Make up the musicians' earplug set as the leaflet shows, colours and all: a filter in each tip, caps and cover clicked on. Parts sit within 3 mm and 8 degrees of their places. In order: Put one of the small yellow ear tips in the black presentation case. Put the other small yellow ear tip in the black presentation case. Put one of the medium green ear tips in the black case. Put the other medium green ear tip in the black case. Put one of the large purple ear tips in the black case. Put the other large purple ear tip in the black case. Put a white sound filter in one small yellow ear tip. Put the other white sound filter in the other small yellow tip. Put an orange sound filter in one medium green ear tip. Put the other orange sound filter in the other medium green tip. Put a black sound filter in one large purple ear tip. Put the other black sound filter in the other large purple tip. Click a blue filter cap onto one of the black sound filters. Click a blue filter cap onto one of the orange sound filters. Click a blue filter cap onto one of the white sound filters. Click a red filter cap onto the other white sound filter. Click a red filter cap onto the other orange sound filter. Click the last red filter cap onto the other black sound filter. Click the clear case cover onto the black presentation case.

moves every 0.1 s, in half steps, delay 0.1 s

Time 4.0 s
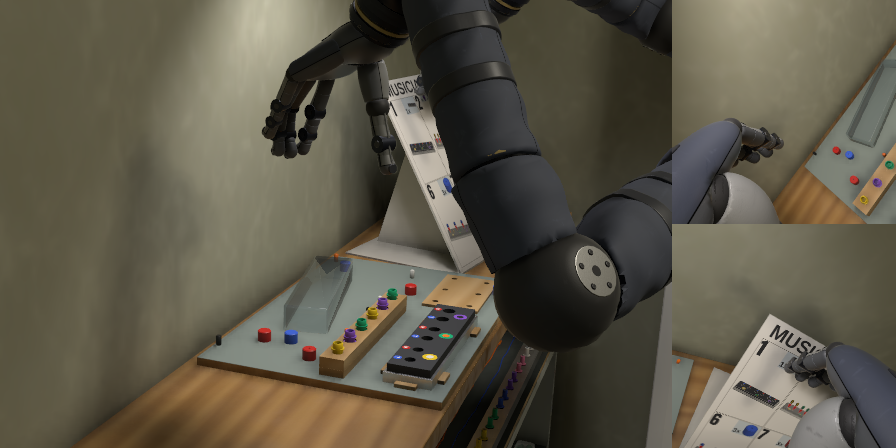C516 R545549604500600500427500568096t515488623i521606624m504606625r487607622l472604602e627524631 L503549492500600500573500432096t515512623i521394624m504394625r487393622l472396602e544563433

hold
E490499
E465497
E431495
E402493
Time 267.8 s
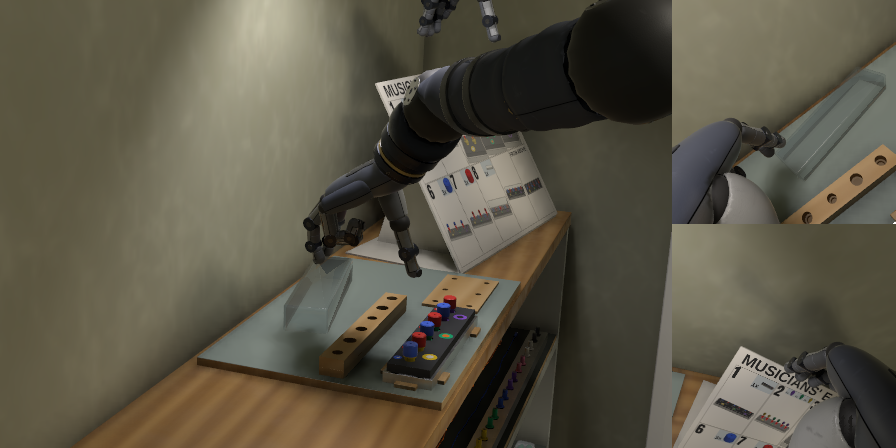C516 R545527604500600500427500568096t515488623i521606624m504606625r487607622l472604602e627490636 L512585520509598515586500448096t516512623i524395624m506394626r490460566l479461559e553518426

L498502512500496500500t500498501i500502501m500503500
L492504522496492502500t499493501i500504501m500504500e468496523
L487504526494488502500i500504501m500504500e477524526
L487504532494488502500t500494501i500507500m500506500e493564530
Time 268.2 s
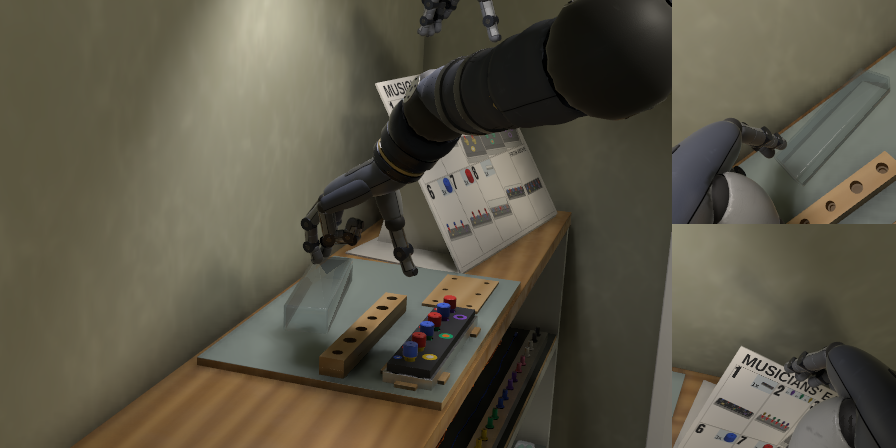C516 R545527604500600500427500568096t515488623i521606624m504606625r487607622l472604602e627490636 L510586523508599513588500452096t515509624i524398625m506397625r490460566l479461559e550517428

L487506538494486504500i500505500m500510500e499590542
L485508544494484504500t500496500i500506500m500511500e497594556
L483508550492482502500t500492500i500504500m500510500
L483508552492480502500i500504500m500505500
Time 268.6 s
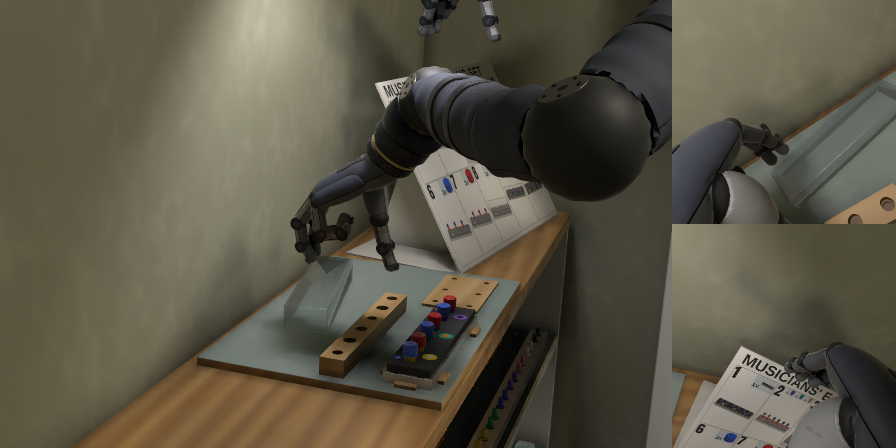C516 R545527604500600500427500568096t515488623i521606624m504606625r487607622l472604602e627490636 L507587532505599509593499463081t515502626i524405626m506408625r490460566l479461559e549535437

L481508554492480504500t500494499i500504500m500503500
L481508552490480504500t500498500i500504500
L483508548492482504500t500501500i500501500
L483510546492484504500t500496500i500501500m500503500r500500499l500500499
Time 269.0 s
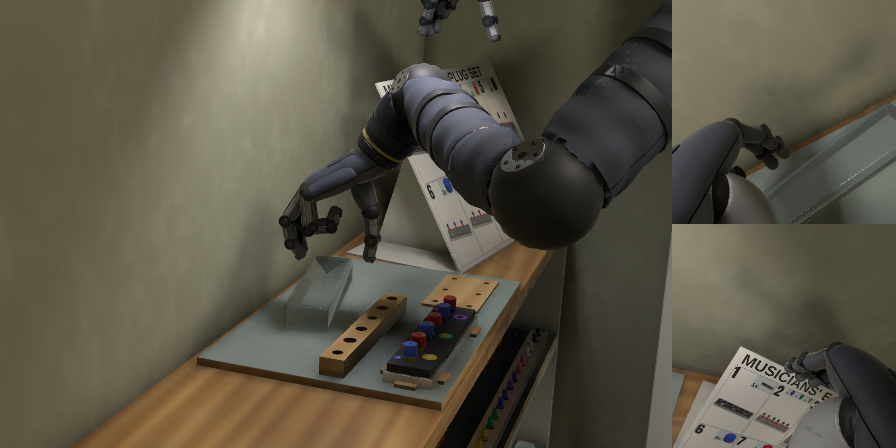C516 R545527604500600500427500568096t515488623i521606624m504606625r487607622l472604602e627490636 L502589543502600503597499477070t515495625i524410626m506412625r490460566l479461559e546550456

L485518538494488502500t500500499i500501500m500501500r500499500l501500500
L489524528t500499500m500501500r500499500l501500500
L490526518i500502500m500499500r500500501l500500501
L494522512
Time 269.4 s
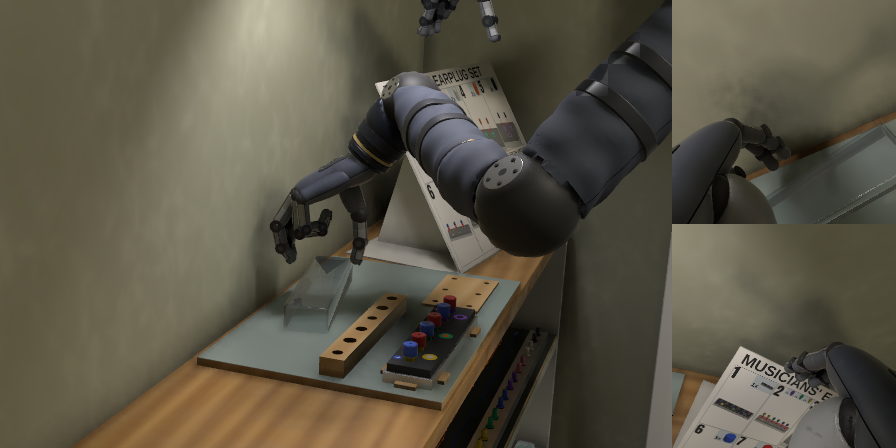C516 R545527604500600500427500568096t515488623i521606624m504606625r487607622l472604602e627490636 L499594551501600500599499484068t515495624i524411626m506413625r490459566l479461559e545556469

L496514506
hold
hold
hold
hold
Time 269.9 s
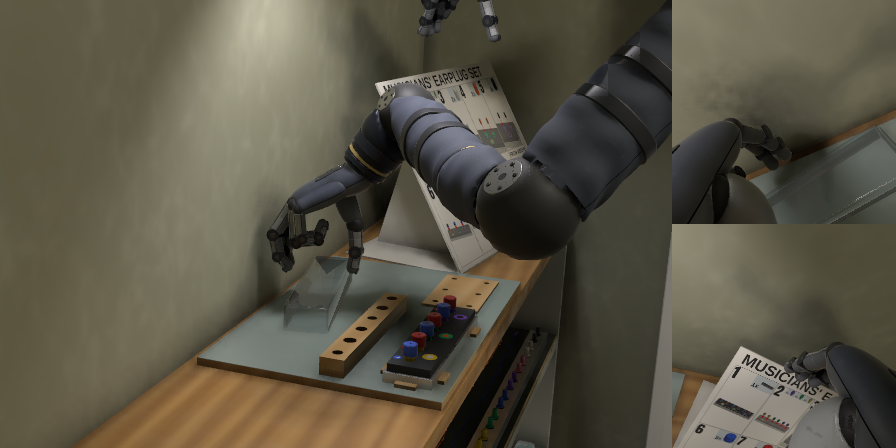C516 R545527604500600500427500568096t515488623i521606624m504606625r487607622l472604602e627490636 L498596552500600500599500484067t515495625i524412626m506413625r490460567l479461560e546557471

L502502500
L502508500
L502510500
L502510500
L502512500
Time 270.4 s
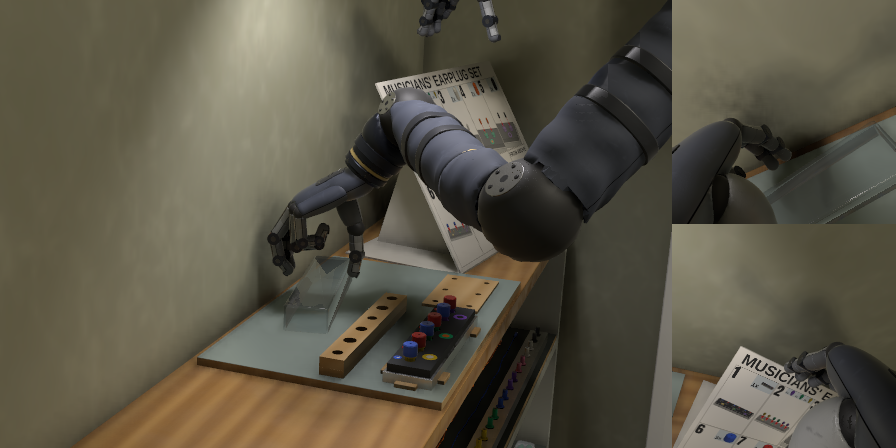C516 R545527604500600500427500568096t515488623i521606624m504606625r487607622l472604602e627490636 L499598552500600500599500484067t515495625i524412626m506413625r490460567l479461560e546557471

L502512500
L500510500
L500510500
L500512500
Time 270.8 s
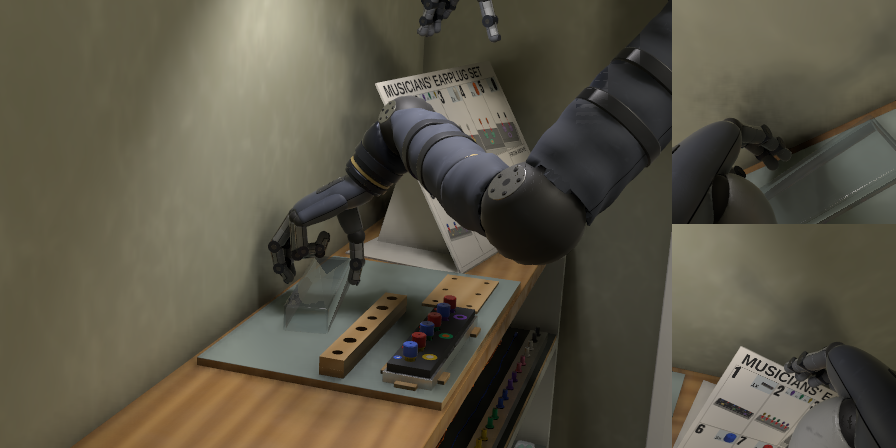C516 R545527604500600500427500568096t515488623i521606624m504606625r487607622l472604602e627490636 L499600552500600500599500484067t515495625i524412626m506413625r490460567l479461560e547558471

L500510500
L500508500
L502508500
hold
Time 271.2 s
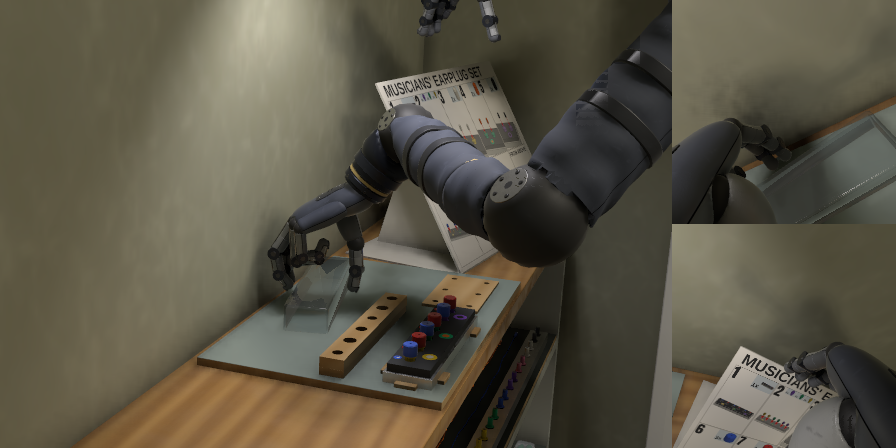C516 R545527604500600500427500568096t515488623i521606624m504606625r487607622l472604602e627490636 L499603552500600500599500484067t515495625i524412626m506413625r490460567l479461560e548559471

L500502500
hold
hold
Lt500496500i500504500m500505500
hold
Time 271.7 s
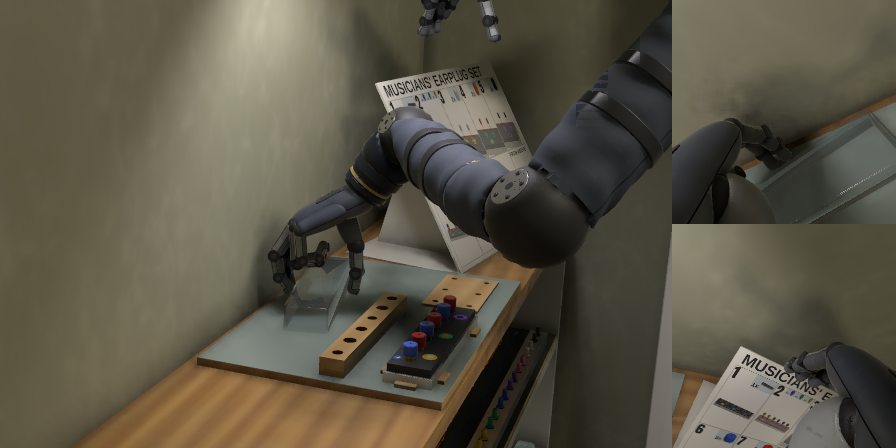C516 R545527604500600500427500568096t515488623i521606624m504606625r487607622l472604602e627490636 L499603552500600500599500484067t515495625i524412626m506413625r490460567l479461560e548559471

Li500505500m500505500
Lt500497500i500505500m500505500
Lt500497500i500505500m500505500
Lt500496500i500505500m500505500
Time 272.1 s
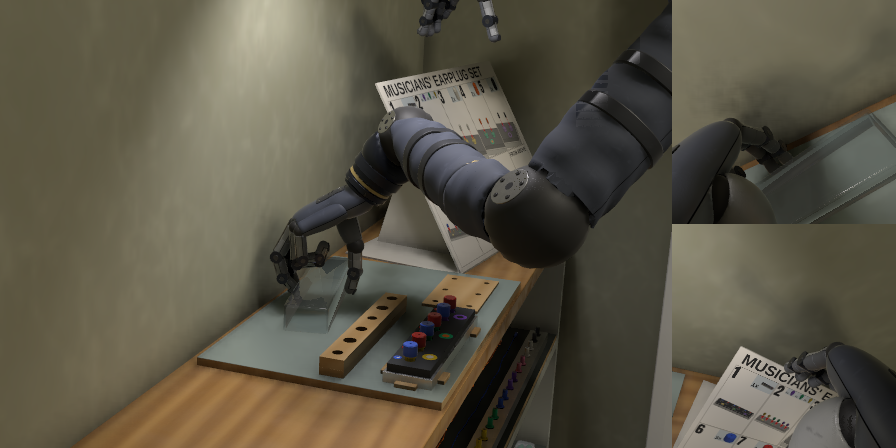C516 R545527604500600500427500568096t515488623i521606624m504606625r487607622l472604602e627490636 L499603552500600500599500484057t515490625i524418626m506419626r490460567l479461560e548559471

Lt500496500i500505500m500505500
Lt500496500i500505500m500501500
Lt500500499i500501500m500501500
Lt500493499i500503499m500504498r500500499l500500499
Lt500486499i499506499m500507498r500500497l501500497
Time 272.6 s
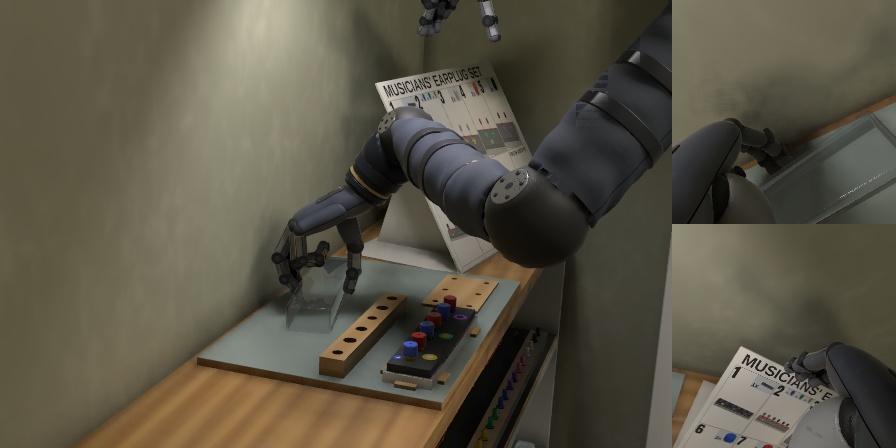C516 R545527604500600500427500568096t515488623i521606624m504606625r487607622l472604602e627490636 L499603552500600500599500484052t515489624i524422626m506422626r490460567l479461560e548559471

Lt501481498i499508499m500509498
Lr500500497
L500496500t501482498i499510499m500510498r500500497l501500497
L500486500r500500497
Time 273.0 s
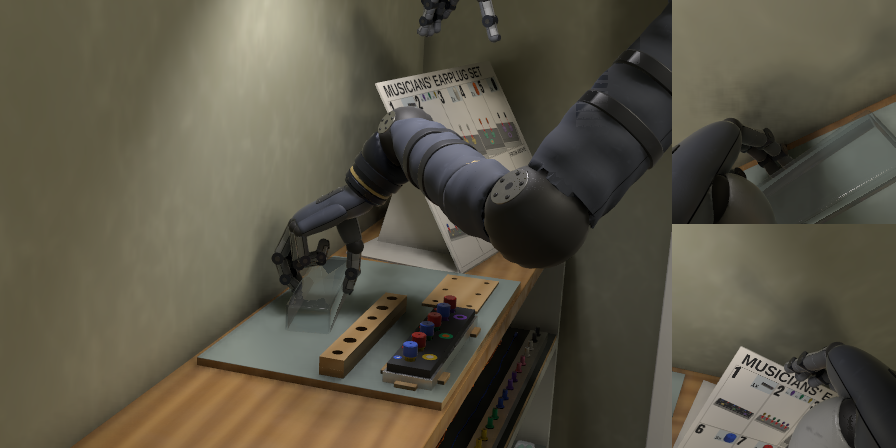C516 R545527604500600500427500568096t515488623i521606624m504606625r487607622l472604602e627490636 L499603552500600500599500484049t515487624i524423625m506423625r490460563l479461557e548559471

L500476500r500500497
L500468500r500500497l500500498
L502464498e488488494
L508466492r500499497l500500498e490486486
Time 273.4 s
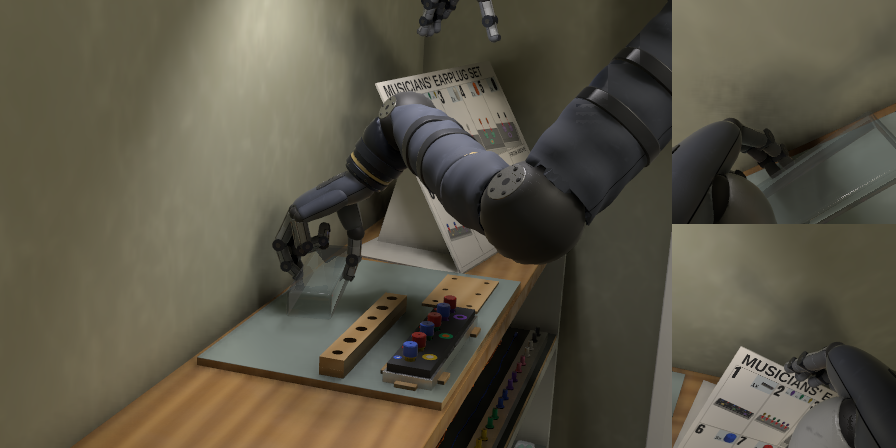C516 R545527604500600500427500568096t515488623i521606624m504606625r487607622l472604602e627490636 L499598552500600500599500484049t515488625i524424626m506424625r490460560l479461554e547558471

L516472482500502500500
L523476474500504500500
L529478465500506500500r499499499l500499499
L533484463500508500500
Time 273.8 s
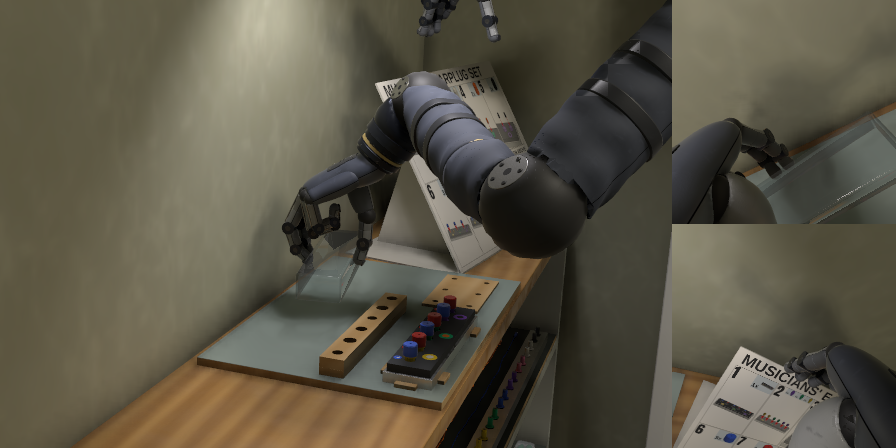C516 R545527604500600500427500568096t515488623i521606624m504606625r487607622l472604602e627490636 L503592548500600500598500482049t515488625i524424626m506424625r490459558l479461552e546555466

L533490461500508500500
L535496459500508500500r500499499l500499499
L537498457500510498500
L539500455500510498500
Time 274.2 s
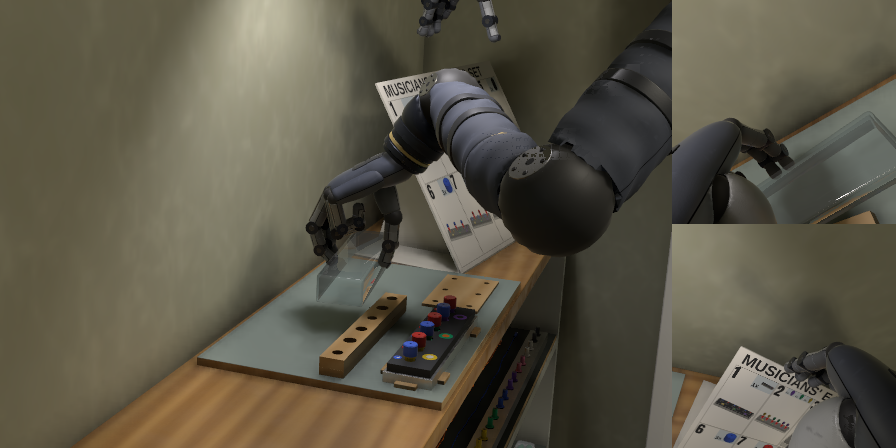C516 R545527604500600500427500568096t515488623i521606624m504606625r487607622l472604602e627490636 L511590539500600500597500476049t515488625i524424626m506424625r490458557l479459551e548551454

L539498455500510500500
L539498455500510500500e505450444
L537500457500510500500e503442448
L535500459500510500500
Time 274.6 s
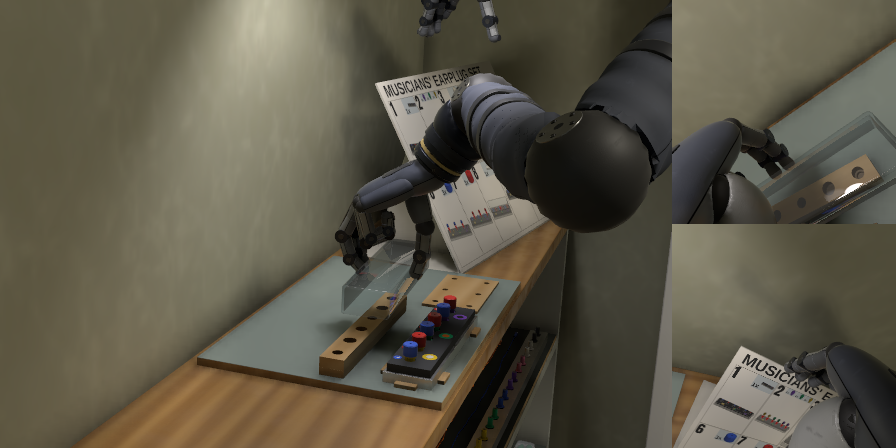C516 R545527604500600500427500568096t515488623i521606624m504606625r487607622l472604602e627490636 L519590529500600500595500468049t515488625i524424626m506424625r490458556l478459551e550542441

L535498459500508500500
L533500459
L531500463
L529502467498500498500
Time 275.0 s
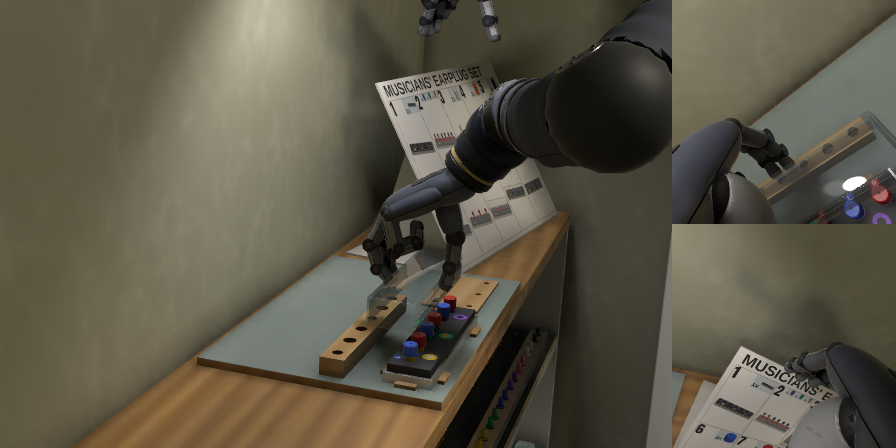C516 R545527604500600500427500568096t515488623i521606624m504606625r487607622l472604602e627490636 L527590520499600501593501464049t515488625i524424626m506424625r490458556l478459551e551528431

L523508474
L514518484
L506524494
L502526498
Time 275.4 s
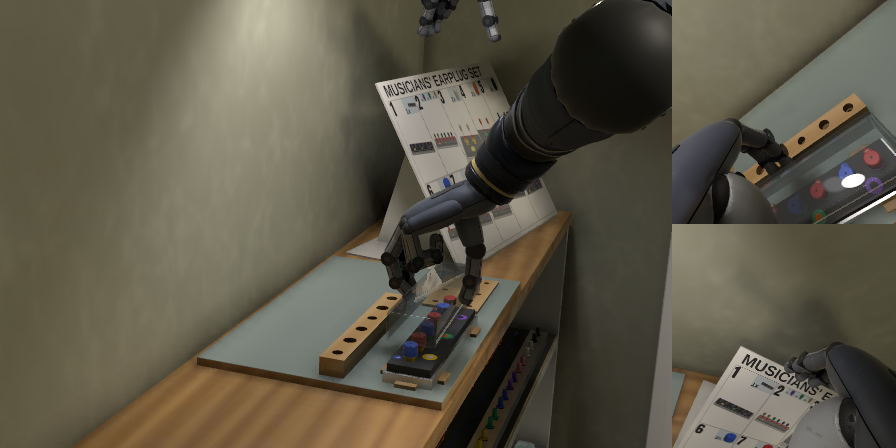C516 R545527604500600500427500568096t515488623i521606624m504606625r487607622l472604602e627490636 L531593515500600500593500464049t515488625i524424626m506424625r490458556l478459551e551520428

L500522498
hold
L502502500
hold
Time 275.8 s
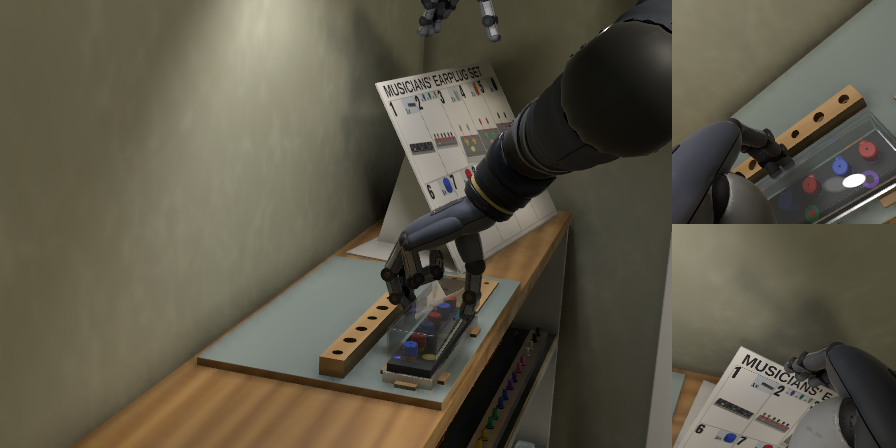C516 R545527604500600500427500568096t515488623i521606624m504606625r487607622l472604602e627490636 L531596515500600500593500464049t515488625i524424626m506424625r490458556l478459551e553524428

hold
L500500500
L498502500
L496504502
L496506502
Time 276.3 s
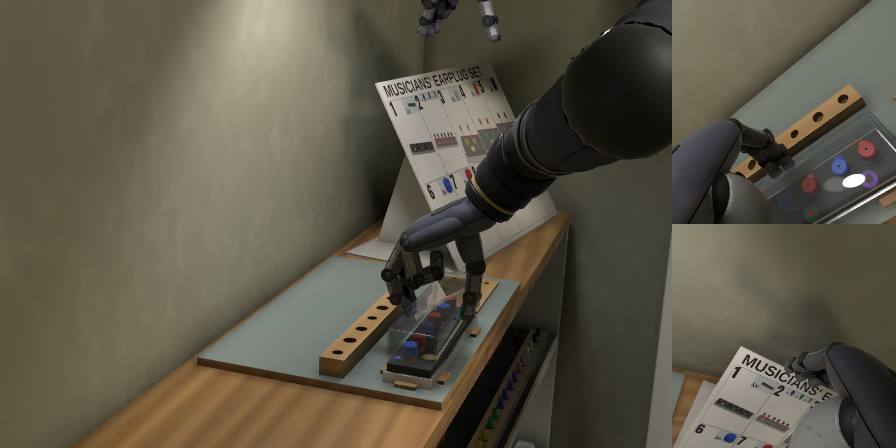C516 R545527604500600500427500568096t515488623i521606624m504606625r487607622l472604602e627490636 L531597515500600500593500464049t515488625i524424626m506424625r490458556l478459551e553525428

L498504500
hold
Lt502481497r500499499l500499500
L502500500
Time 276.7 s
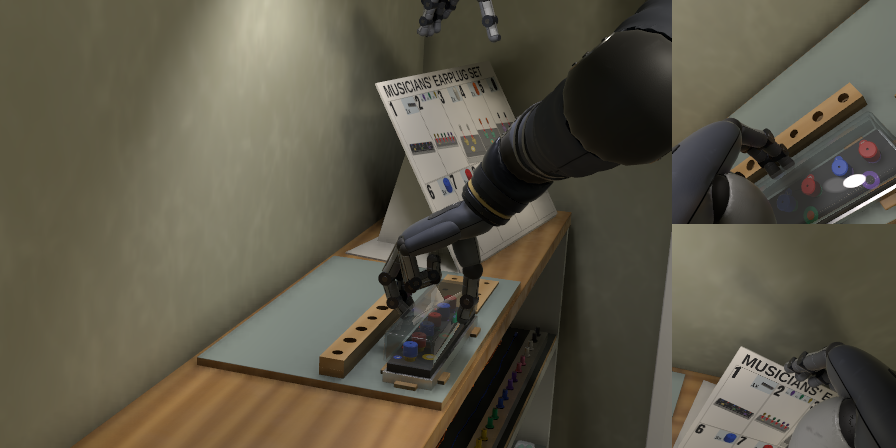C516 R545527604500600500427500568096t515488623i521606624m504606625r487607622l472604602e627490636 L531598515500600500593500464049t515488625i524424626m506424625r490458556l478459551e554526428

hold
hold
L500500502
hold
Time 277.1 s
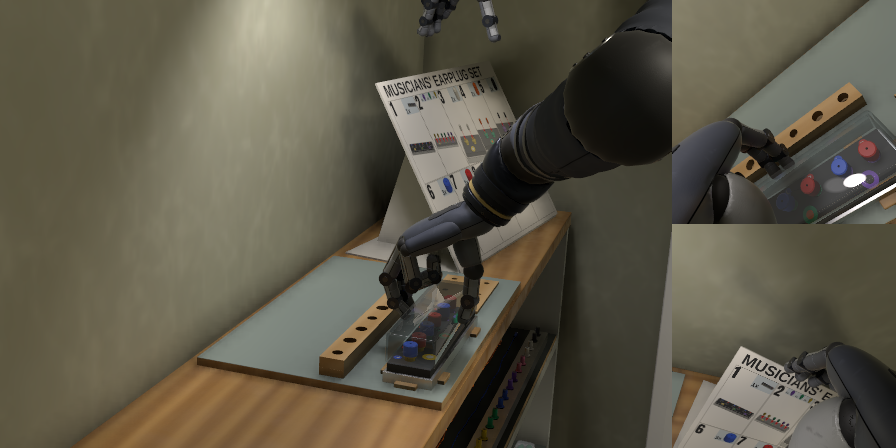C516 R545527604500600500427500568096t515488623i521606624m504606625r487607622l472604602e627490636 L531598515500600500593500464049t516487624i524424626m506424625r490457556l478458551e554526428

L500502500
L500504500
L500504500
L500504500
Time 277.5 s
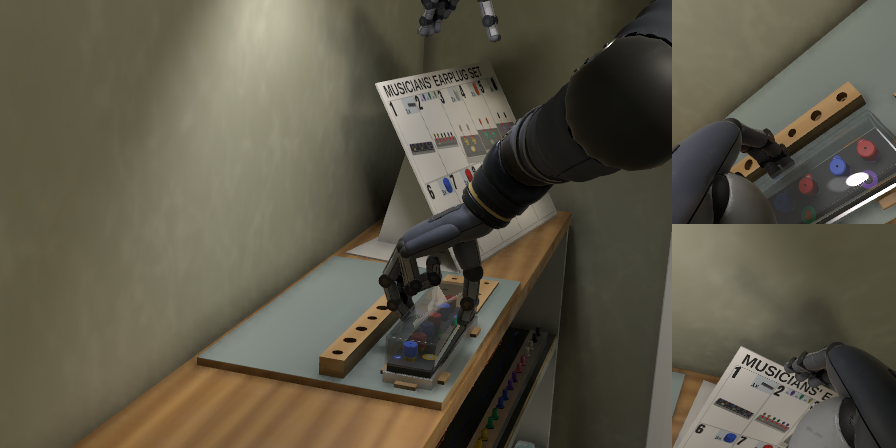C516 R545527604500600500427500568096t515488623i521606624m504606625r487607622l472604602e627490636 L531599515500600500593500464049t516487624i524424626m506424625r490457556l478458551e554527428

L500504500
L500504500
L500504500
L500504500
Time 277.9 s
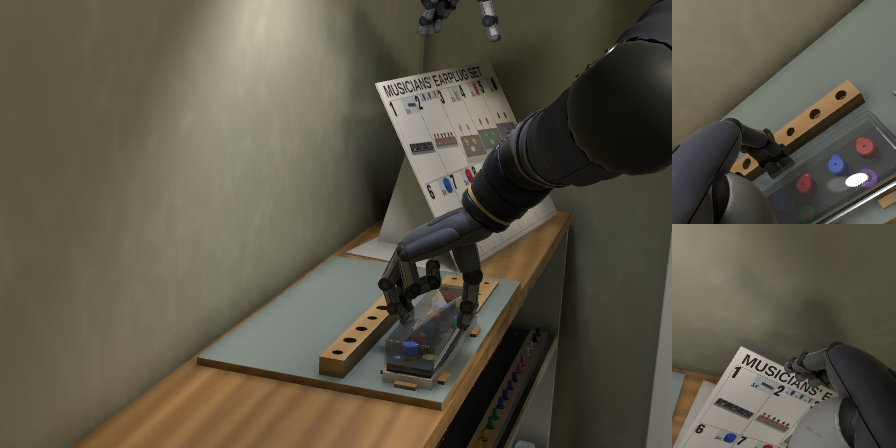C516 R545527604500600500427500568096t515488623i521606624m504606625r487607622l472604602e627490636 L531600515500600500593500464049t516487624i524424626m506424625r490457556l478458551e555527428

hold
L502502500
L502504500
Lt500481497i500509498
L500500500
L500500500500500500500
hold
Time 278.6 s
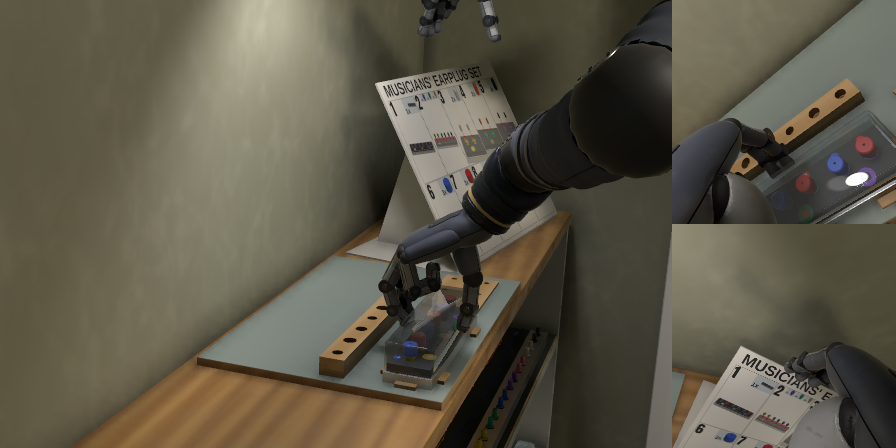C516 R545527604500600500427500568096t515488623i521606624m504606625r487607622l472604602e627490636 L531600515500600500593500464049t515487624i524424625m506424625r490457556l478458551e555528428

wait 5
L500502500
hold
L500504500
hold
L500506500
hold
L500506500t502481497i499508499
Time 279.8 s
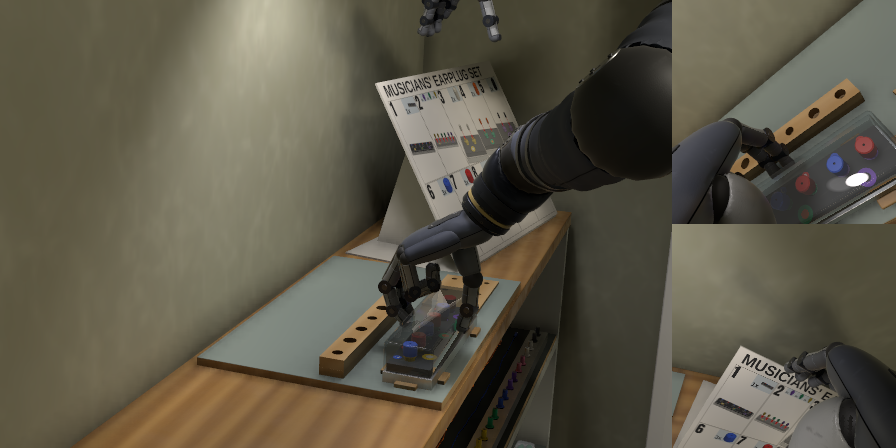C516 R545527604500600500427500568096t515488623i521606624m504606625r487607622l472604602e627490636 L531600515500600500593500464049t515488624i524424625m506424625r490457556l478458551e555528428

hold
hold
L500508500t502476497i499510499m499511498
Lt503472495i499512498m499512497
L500508500
L500510500i499512498m500512497
hold
L500512498
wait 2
L500514500
hold
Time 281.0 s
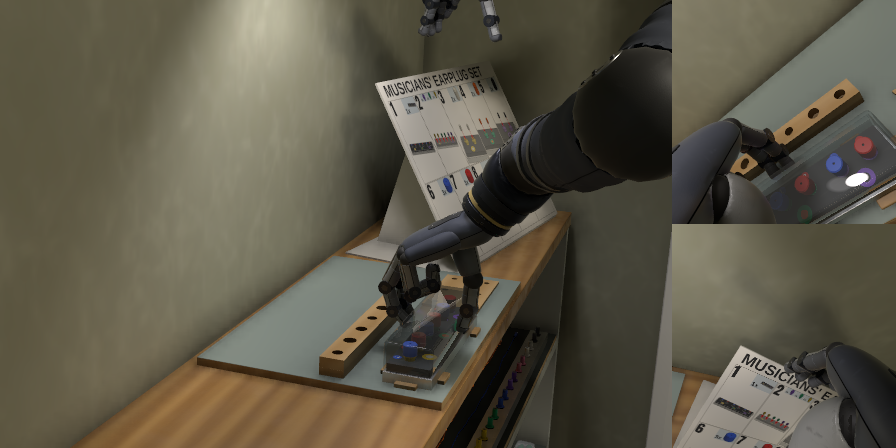C516 R545527604500600500427500568096t515488623i521606624m504606625r487607622l472604602e627490636 L531600515500600500593500464048t515488624i524424625m506424625r490457556l478458551e555529428

hold
L500514498t504465492i499516497m500515496
Lt504459489i498519496m499518495
L500516498t505459488m499519494
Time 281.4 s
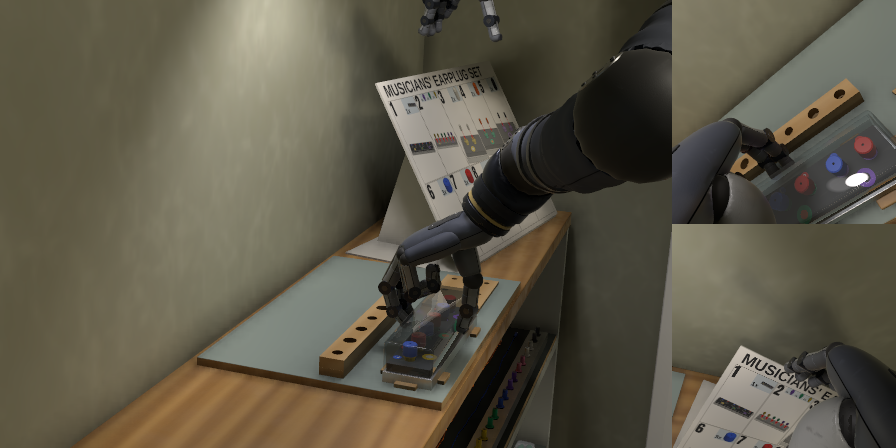C516 R545527604500600500427500568096t515488623i521606624m504606625r487607622l472604602e627490636 L531600515500600500593500464048t515487624i524425625m506424625r490457556l478458551e555529428

L500518496
L500518496t505459488
L500518498
Lt504459489i498520496
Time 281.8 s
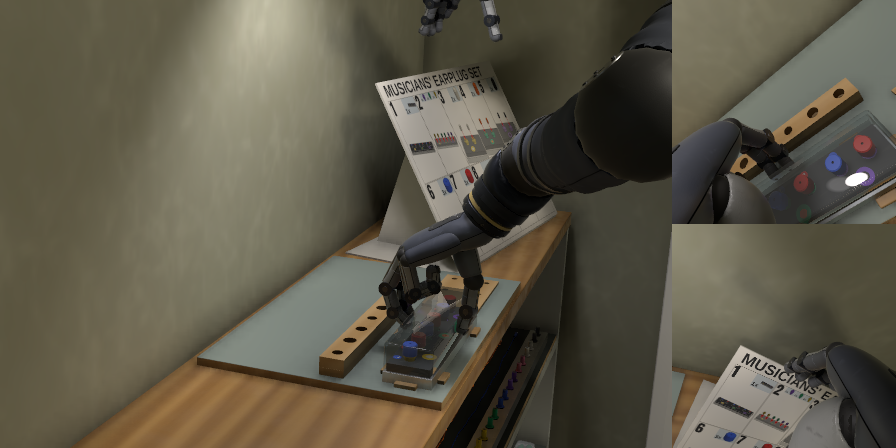C516 R545527604500600500427500568096t515488623i521606624m504606625r487607622l472604602e627490636 L531601515499600500593501463048t515487624i523425625m505424625r490457556l478458551e555529428

L500520498
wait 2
L500516496
L500512496
L500508498
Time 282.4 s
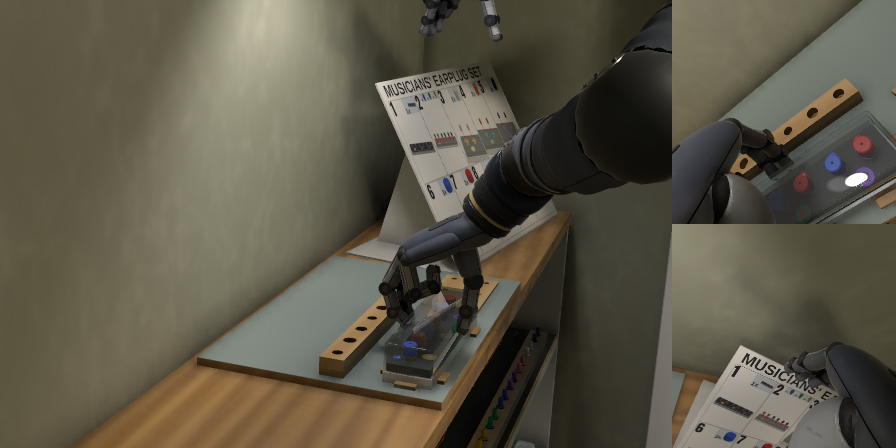C516 R545527604500600500427500568096t515488623i521606624m504606625r487607622l472604602e627490636 L531601515499600500593501463048t514487624i523424625m505424625r490457556l478458551e555529428

L500504498
L500502498
L500500498
L500498498
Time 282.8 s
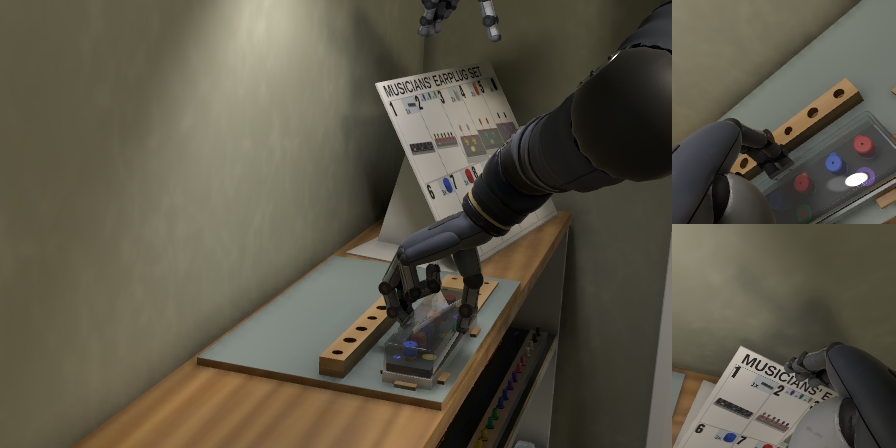C516 R545527604500600500427500568096t515488623i521606624m504606625r487607622l472604602e628490636 L531600515500600500593500463048t515487624i523424625m505424625r490457556l478458551e555528428

hold
L500498500
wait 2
L500498500
L500496500
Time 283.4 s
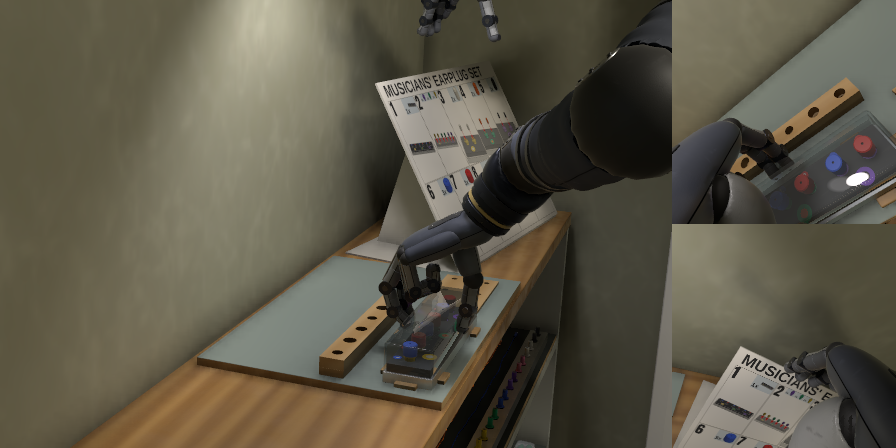C516 R545527604500600500427500568096t515488623i521606624m504606625r487607622l472604602e627490636 L531600515500600500593500464048t515487624i523424626m505424625r490457556l478458551e555528428

L500494500
L500494500
hold
hold
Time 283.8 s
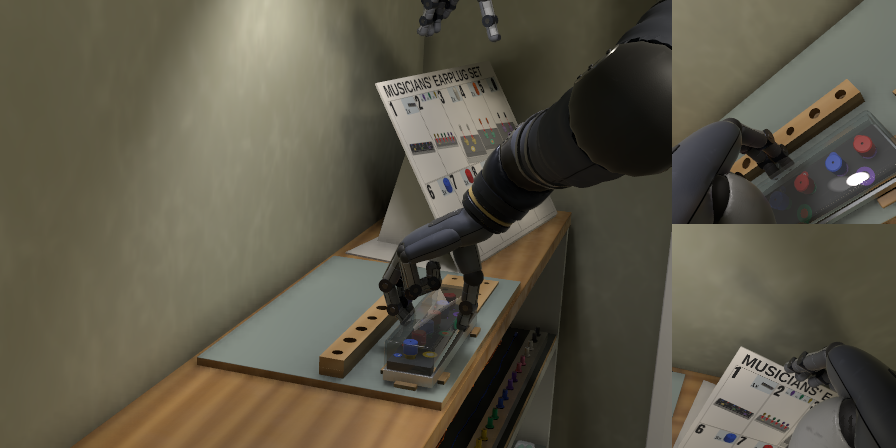C516 R545527604500600500427500568096t515488623i521606624m504606625r487607622l472604602e627490636 L531600515500600500593500464048t515487624i523424626m505424625r490457556l478458551e555527428

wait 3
L500500500
L500502500
L500502500
L500502500
L500502500
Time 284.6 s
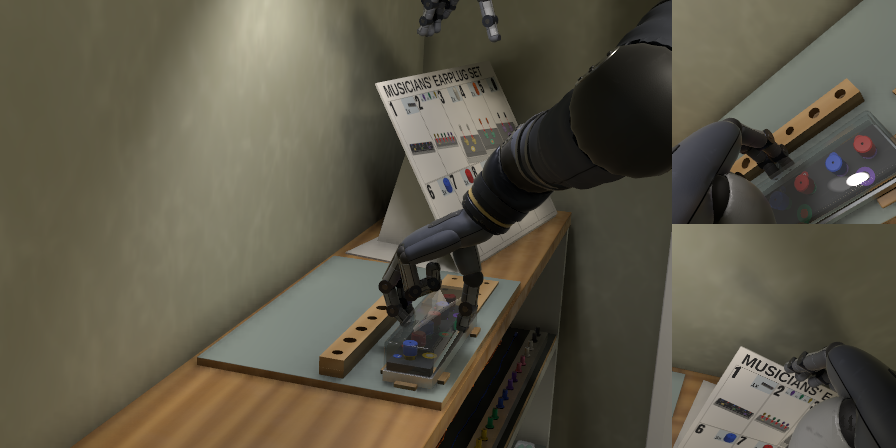C516 R545527604500600500427500568096t515488623i521606624m504606625r487607622l472604602e627490636 L531600515500600500593500464048t515487624i523424626m505424625r490457556l478458551e555528428

L500502500
hold
hold
Lt503460488i499520495m500520493
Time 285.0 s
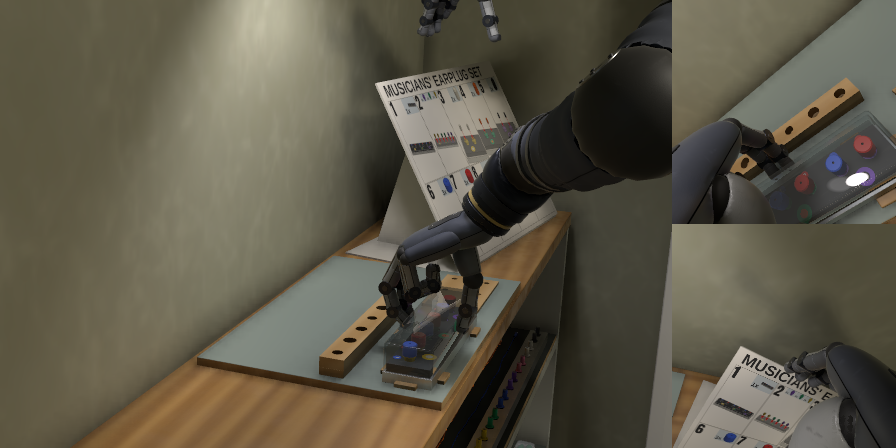C516 R545527604500600500427500568096t515488623i521606624m504606625r487607622l472604602e627490636 L531600515500600500593500464048t515487624i524424626m505424625r490457556l478458551e555528428

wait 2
L502502500500502500500t501479497i499510498m500510497
Lt500499500i499500500m499500500
Lt500501500i500498500m500499500
Lt500503500i500497500m500498500
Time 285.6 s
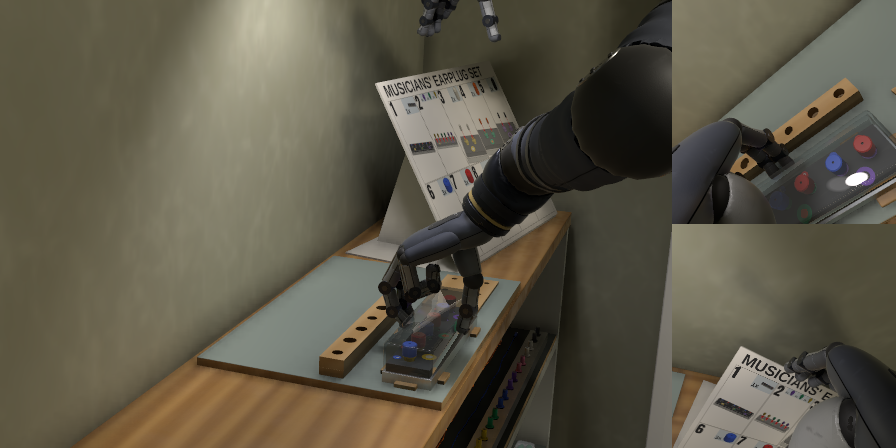C516 R545527604500600500427500568096t515488623i521606624m504606625r487607622l472604602e627490636 L531600515500600500593500463050t515488624i523423626m505423625r490457556l478458551e555528428

Lt500503500i500497500m500497500
Lt500506500i500493500m500492500r500501502l500501501
Lt500511500i500486500m500485500r500503503l501503503
Lt500509500i500488500m501488500r500502506l500501504
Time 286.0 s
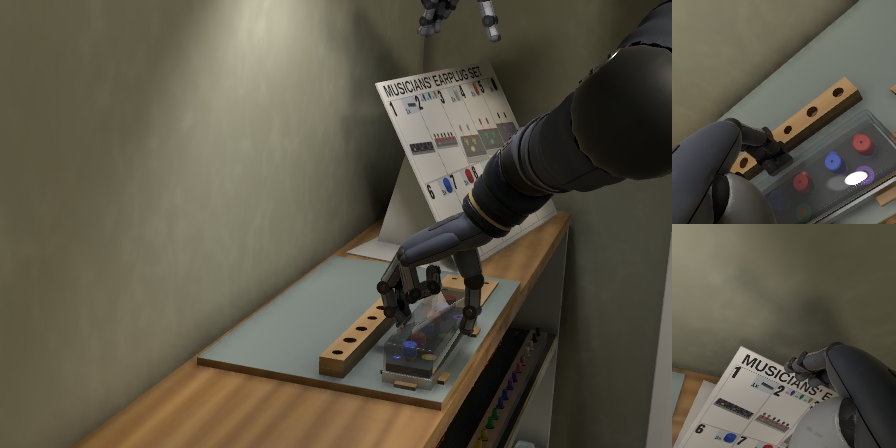C516 R545527604500600500427500568096t515488623i521606624m504606625r487607622l472604602e627490636 L531601515500600500593500463061t515493624i524417626m505417625r490458557l478459551e555528428

Lt500505500i500493500r500501504l500501503
Lt501500500r500500503l500499504
L500494500t500499500r500500502l501501505
L500482500r500500502
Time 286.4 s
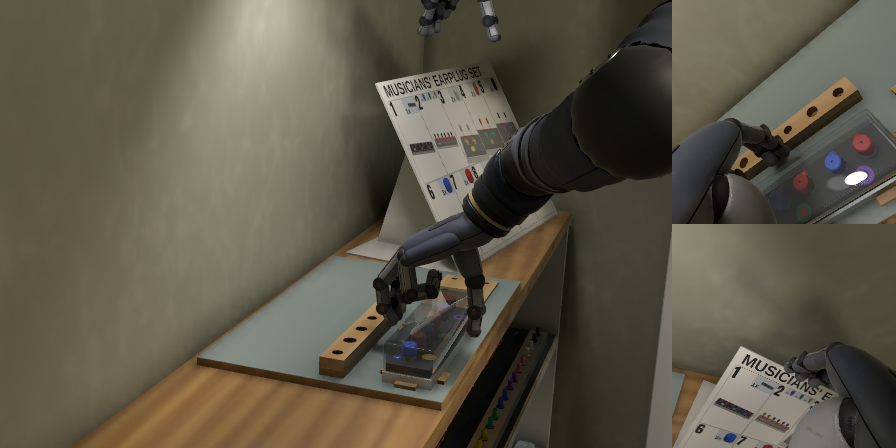C516 R545527604500600500427500568096t515488623i521606624m504606625r487607622l472604602e627490636 L531601515500600500593500463077t515500624i524408626m506407625r490460562l478460556e555528428

L500472500r500500502
L500466500r500500502
L494464496r500500502
L482466490r500500502
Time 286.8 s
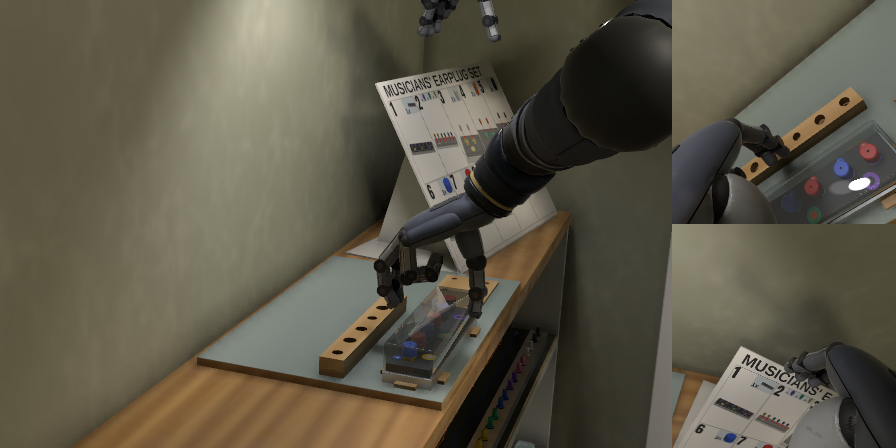C516 R545527604500600500427500568096t515488623i521606624m504606625r487607622l472604602e627490636 L531594515500600500593500463077t515499624i524408626m506407625r490460564l479461559e553523428

L476472486i500499500e444384525
L472478485e429350553
L468480483t500502500i500498500m500498500e445358561
L466478481e471384551
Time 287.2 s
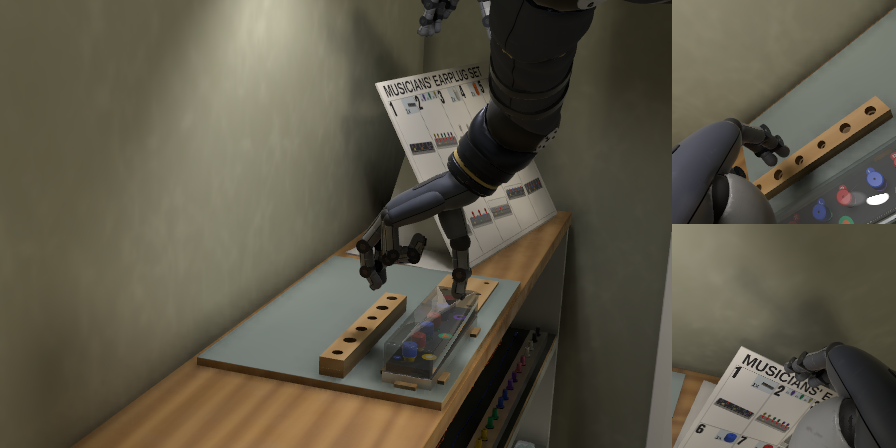C516 R545527604500600500427500568096t515488623i521606624m504606625r487607622l472604602e627490636 L525589511500600500593500463077t515499624i524407626m506407625r490460566l479461559e542499433

L458472477t500503500i500498500m500497500e493404534
L455472471i500498500e506420524
L455472469t500503500i500497500m500497500e512432518
L457472473e514442512
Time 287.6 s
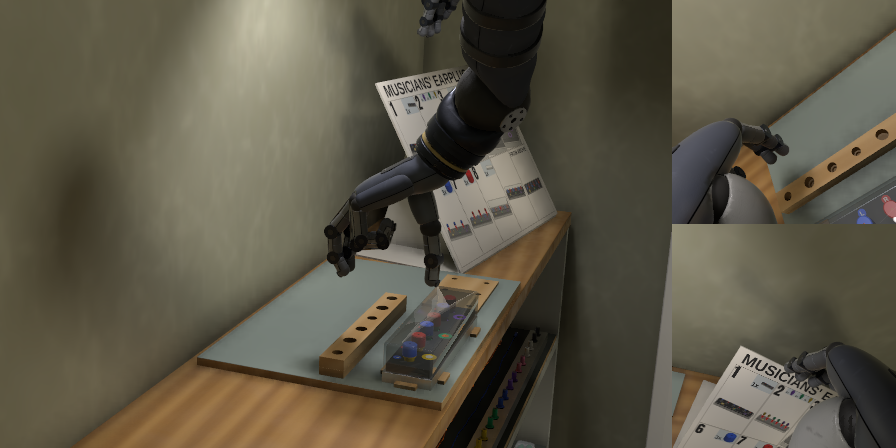C516 R545527604500600500427500568096t515488623i521606624m504606625r487607622l472604602e627490636 L516583506500600500593500463083t515502624i524404626m506404625r490460566l479461559e539477442

L459474475t500502500i500498500m500497500e516452510
L461476475e516460510
L464476477t500501500i500499500m500498500e514464508
L468478479i500499500e512470508
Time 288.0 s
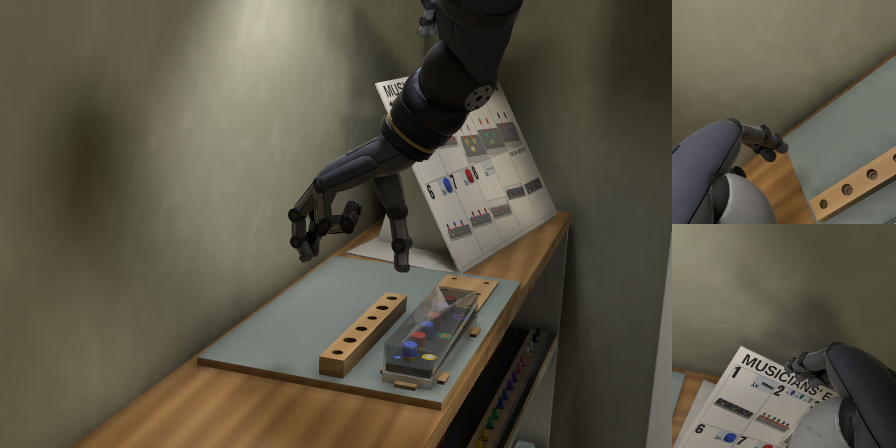C516 R545527604500600500427500568096t515488623i521606624m504606625r487607622l472604602e627490636 L507577500500600500593500463088t515505624i524402626m506401625r490460566l479461559e542466444

L470482481
L474484485
L478486488
L486492492
